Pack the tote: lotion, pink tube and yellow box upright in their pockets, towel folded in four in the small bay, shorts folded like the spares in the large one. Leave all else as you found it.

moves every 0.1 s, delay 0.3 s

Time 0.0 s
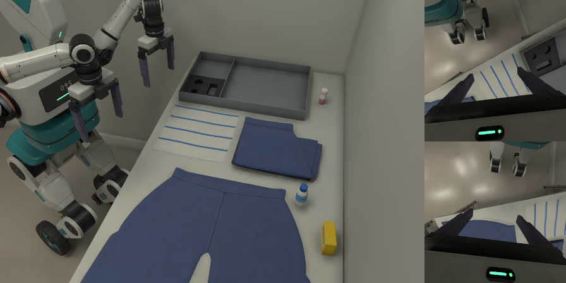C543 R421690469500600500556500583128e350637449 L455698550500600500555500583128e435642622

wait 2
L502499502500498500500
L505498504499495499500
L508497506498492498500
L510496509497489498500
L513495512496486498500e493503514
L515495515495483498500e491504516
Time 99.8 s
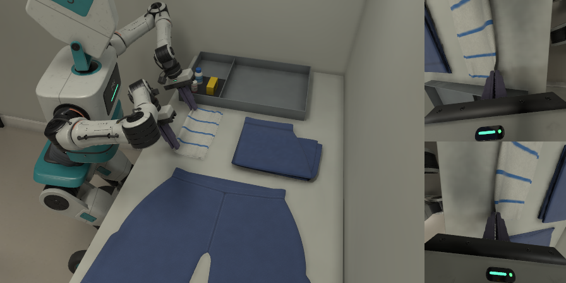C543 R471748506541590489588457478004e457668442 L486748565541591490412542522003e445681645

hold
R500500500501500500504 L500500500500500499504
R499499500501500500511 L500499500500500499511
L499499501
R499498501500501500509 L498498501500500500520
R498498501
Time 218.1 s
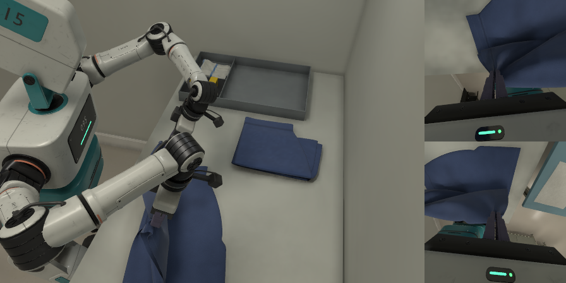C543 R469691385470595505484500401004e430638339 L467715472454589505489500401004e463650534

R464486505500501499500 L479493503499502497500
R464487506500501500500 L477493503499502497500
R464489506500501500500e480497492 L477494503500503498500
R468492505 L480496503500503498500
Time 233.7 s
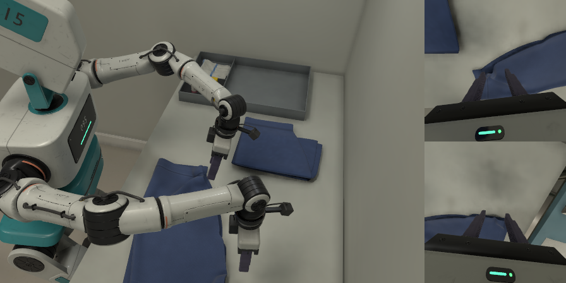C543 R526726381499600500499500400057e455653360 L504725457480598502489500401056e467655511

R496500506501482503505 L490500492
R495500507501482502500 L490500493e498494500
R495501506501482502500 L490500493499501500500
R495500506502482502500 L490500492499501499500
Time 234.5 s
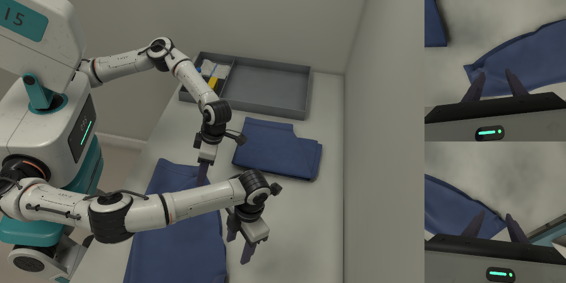C543 R522725387492600501551505414062e456655362 L496725451482598502488500401059e466651512

R495500507503482502505 L489500492
R495500506503482502500 L490500492500500499500
R495500506503482502500 L490501492500500499503
R496500506503483502500 L490501493
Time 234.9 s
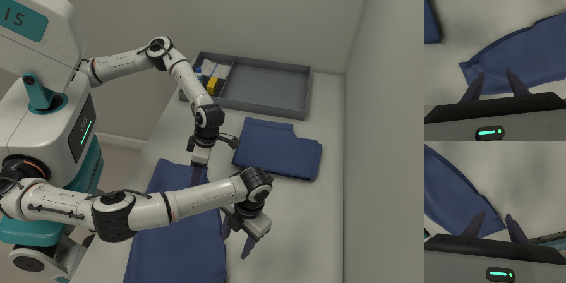C543 R520726389488599502573510432063e457656364 L491725448482598502488500401063e466650511

R496500507503482502500 L489500493499501499500
R496500506503482502500 L490500492
R495500506503482502503 L490500492
R495501507504482502500 L490500492
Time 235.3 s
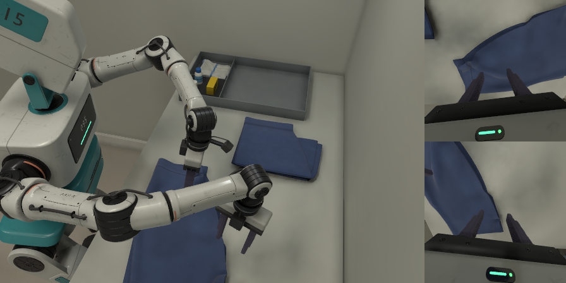C543 R518726392484599503588515455067e458657365 L487725444484599502487500401066e465649510

R495501507504483502505 L490500492500500499503
R495502507504483502500 L490501492
R495502507504482502500 L490501492500501500504
R495503508504482502500e502500506 L490502493500501500500
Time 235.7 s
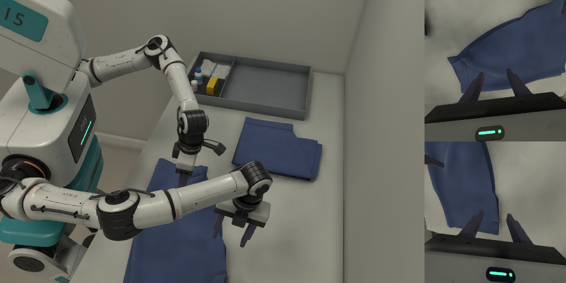C543 R516726395481598503596520482072e459658366 L482725441485599502487500401066e465648509

R495503508504483502500 L490502493500500499505
R495502508505483502500 L490502493
R495503507505482502503 L490502492
R495504507505482502500 L490503492
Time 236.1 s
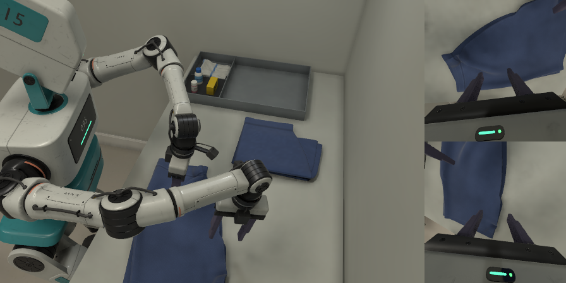C543 R514727399477597503597523509072e460659368 L478726438486599502486500401071e465647507

R494503508505483502500 L490503492
R494503508505483502500 L490503492500501499500
R495503508506483502504 L490503492500500499503
R495503508506483502500 L490503493
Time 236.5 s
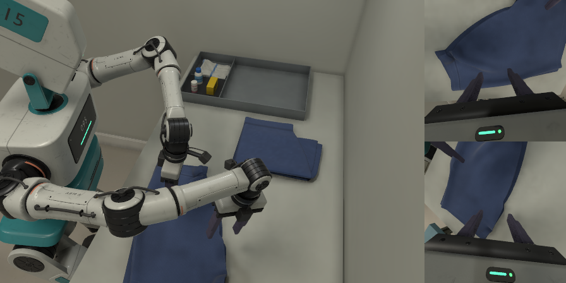C543 R512728402473596504590524537072e461661370 L473727434486599502486500401071e464647505

R495503508506483502505 L491503493499500500504
R495503508506483501500 L491503492
R495503508506483501500 L490504492
R494503507506483502500 L490504492
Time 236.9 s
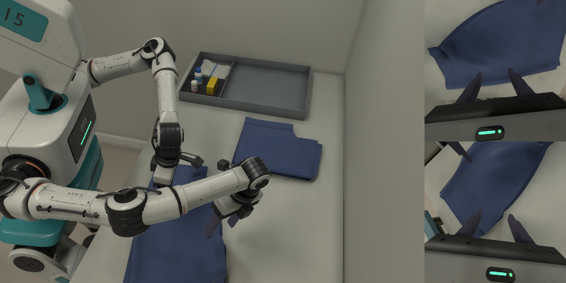C543 R510730405469595505576522561077e461663372 L469729431487599502486500401075e464647502

R494503508506483502500 L490503493500501499500
R495503508507483501500 L490503493500501499503
R495503508507483501503 L491503492
R495503507507483502500 L491504492
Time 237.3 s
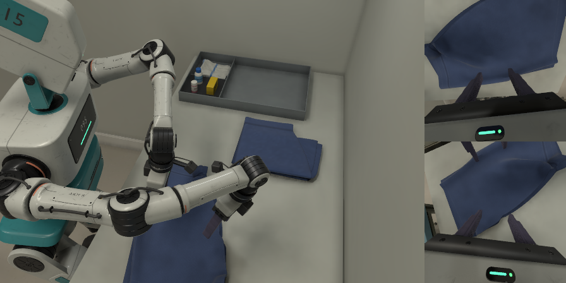C543 R507731409466594505557516580077e462665373 L465730428488599501486500401075e463647500

R495503507507484502500 L491504492
R495503507506485501500 L491503493500500499500
R496503506506486501500 L492503494e496495492
R497502505504490501500 L494502496e497496495
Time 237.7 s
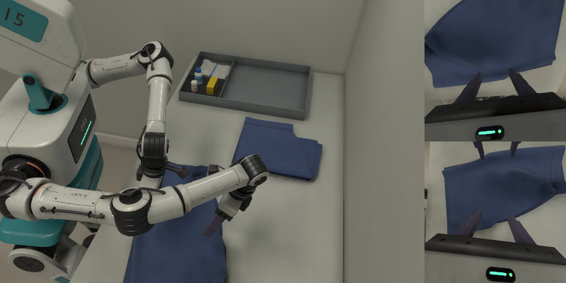C543 R505732412463593506534508594080e463667375 L461732424489599502485500401078e463647496

R498501503503494501500 L496501497
hold
hold
hold
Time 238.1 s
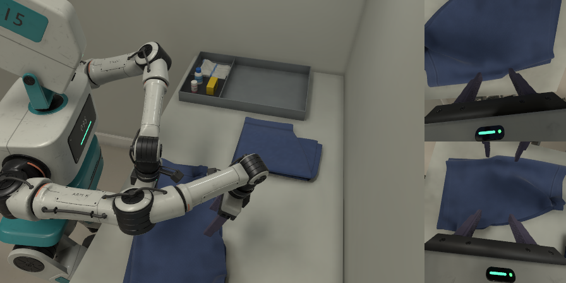C543 R504733415460592506516501599080e463669376 L457733422490599502485500401078e461646493

R500503500 L500504500
R500507500 L500507500
R499511500 L500512500
R499514500 L501515500
R500516500 L501517500
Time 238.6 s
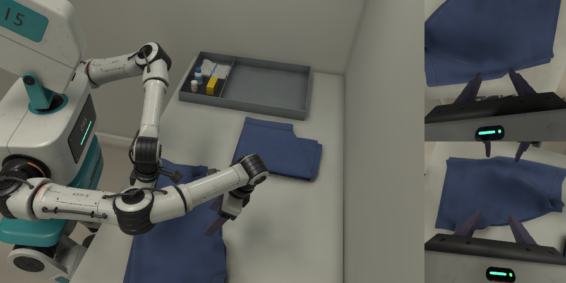C543 R503734415460591506515500599080e464669377 L457733422489599502485500401078e461646493

R500517500 L500518500
R499517501 L500518500
R499514500 L500515500
R500510500 L500511500
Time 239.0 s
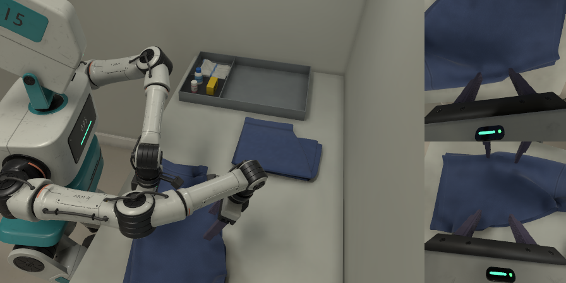C543 R503739415460591506515500599080e464672376 L457740422489599502485500401078e462649492

R500507500 L500507500
hold
hold
hold
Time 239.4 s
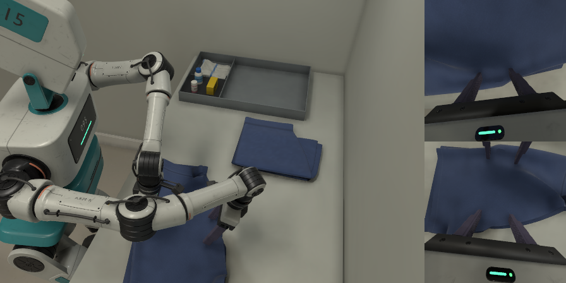C543 R503746415460591506515500599080e464675376 L457746422489599502485500401078e463652491

R500501500 L500501500
R500502500
R499503500 L499502500
L499502500
R499502500 L499502500
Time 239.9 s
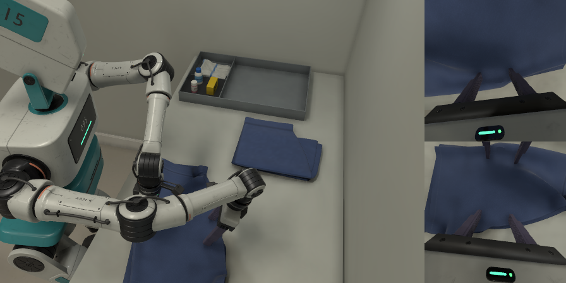C543 R503747415460591506515500599080e464676376 L457747422489599502485500401078e463653491

R500502500 L500502500
R500502500 L500503500
R499502500 L499503500
R499502500 L499503500
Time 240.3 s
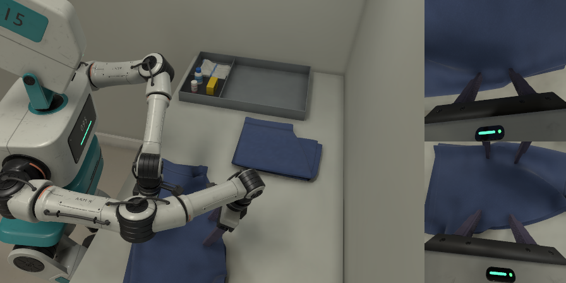C543 R502747415460591506515500599080e464676376 L457748422489599502485500401078e463653490

R499503500 L499503500
R499503500500500500495 L499503500500500500496
R499503500 L499504500
R499504500500500500495
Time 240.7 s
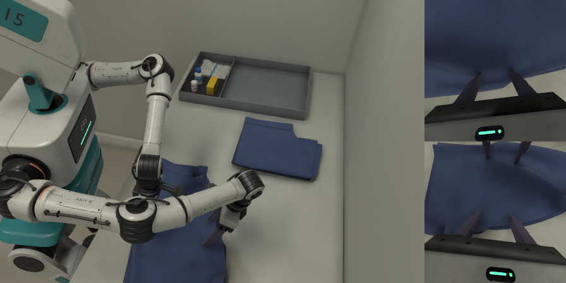C543 R502748415460591506515500599080e464676376 L457749422490599502485500401078e463653490

hold
hold
L499504501
R499505500499499500495 L499504501500500501495
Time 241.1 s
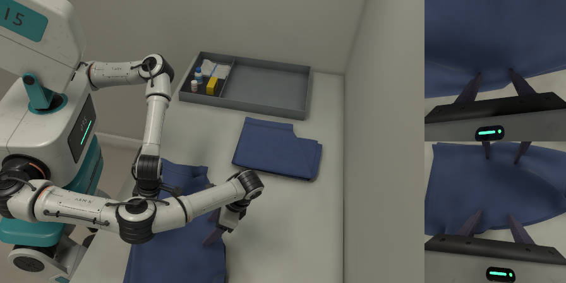C543 R502748415460592506515500599075e464676375 L457749422490600502485500401078e463653490

hold
R500504500500500501500
hold
R500504500500500500495 L499504500500500501495
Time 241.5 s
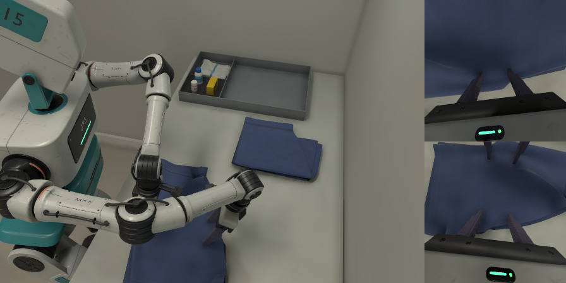C543 R502748415460592506515500599070e464676375 L457749422490600501485500401070e463653490

R500505500
hold
R500504500
R500504500500500500495 L499503500500500500495
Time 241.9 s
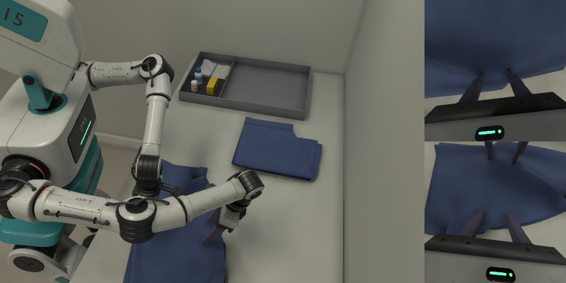C543 R502748415460591506515500599066e464676376 L457749422490599501485500401065e463654490

hold
L499504501
hold
R500504499500500500496 L499504501500500501496
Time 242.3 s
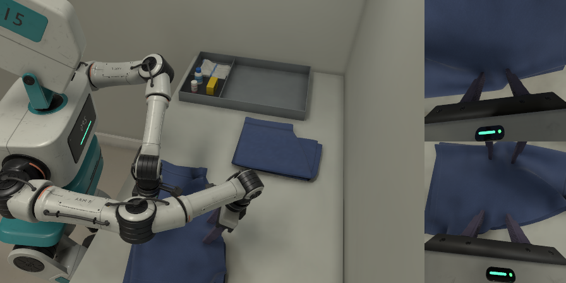C543 R502748415460592506515500599061e464676376 L457749422490600501485500401061e463653490

hold
hold
R500504500
R500504500499500500495 L500503500500500501494
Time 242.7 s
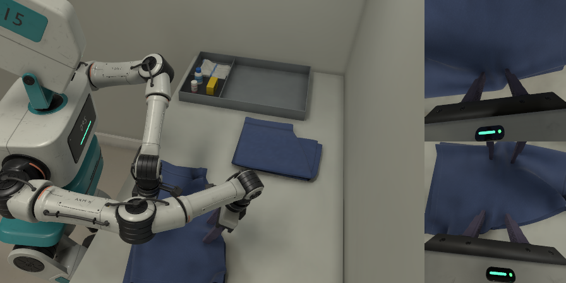C543 R502748415460592506515500599057e464676375 L457749422490600501485500401057e463653490

hold
L499504500
hold
R500504499500500500495 L499504501500500501496
hold
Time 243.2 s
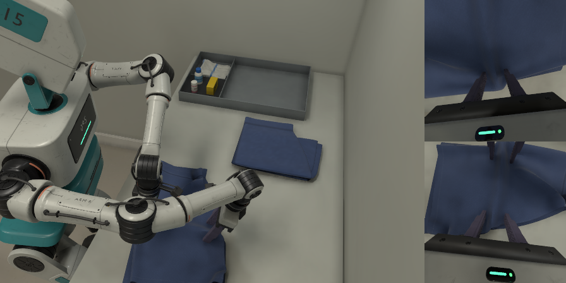C543 R502748415460592506515500599053e464676376 L457749422490599501485500401052e463653490

hold
L500503500
R500504500500500500495 L500504500500500500495
hold
hold
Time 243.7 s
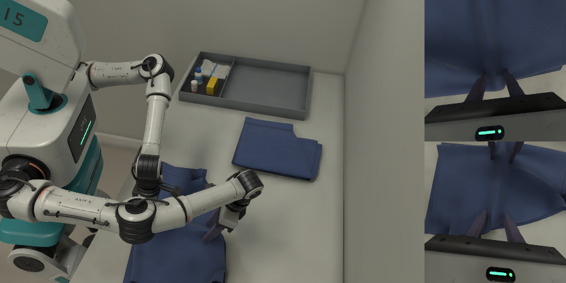C543 R502748415460592506515500599048e464676375 L457749422490599501485500401048e463654490

hold
R500504499500500501495 L499504501500500501495
R500505499
R500505500
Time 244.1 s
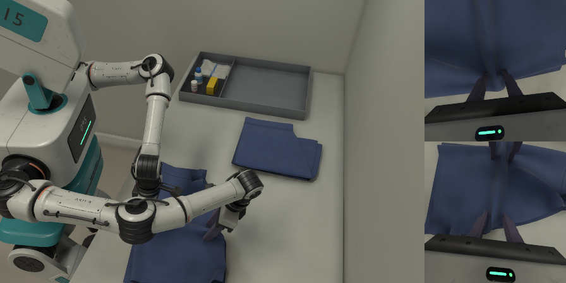C543 R502748415460592506515500599043e463676375 L457749422490600501485500401044e463653490

hold
R500505500499500500496 L499504501501500501495
hold
R500505499
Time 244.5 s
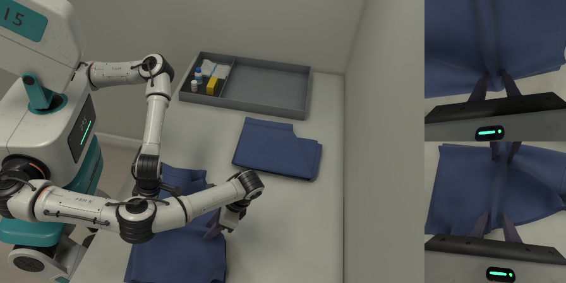C543 R502748415460591506515500599039e464677376 L457749422490600501485499401039e463653490

hold
R500505499500500500495 L499504500500500501495
hold
hold
hold
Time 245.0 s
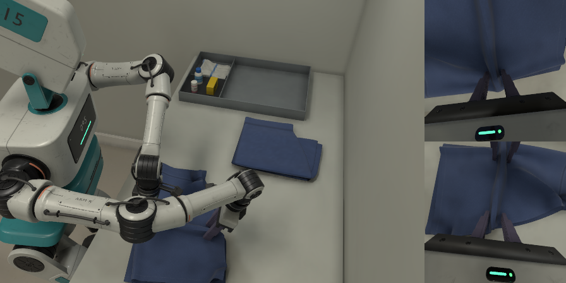C543 R502748415460591506515500599035e464677376 L457749422490599501485500401035e463654490

R500506499500500500494 L500505501500500500495
hold
R500505499 L500504501
hold
